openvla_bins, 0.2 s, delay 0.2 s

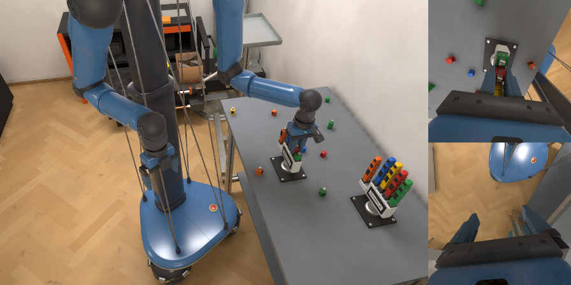R -169 109 981, -1 70 72, 73 -49 48, 94. L 307 20 1142, -1 69 72, -98 15 -15, 21. Base. Camera 1770, 1 -70 -72

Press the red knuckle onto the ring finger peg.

128 128 128 128 128 128 255 128 128 128 128 128 128 0 128 128 128
